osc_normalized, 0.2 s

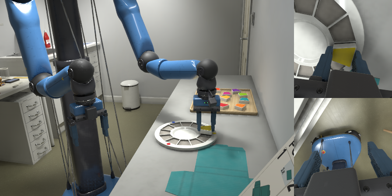R 439 -142 87, 0 0 -100, 0 -100 0, 94. L 564 267 40, 0 0 -100, 70 72 0, 40. Camera 1193 -393 474, -80 51 -32, 55 83 -6

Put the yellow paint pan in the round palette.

[0.000, 0.000, 0.000, 0.000, 0.000, 0.000, -1.00, -0.006, 0.002, -0.017, 0.000, 0.000, 0.000, 0.26]
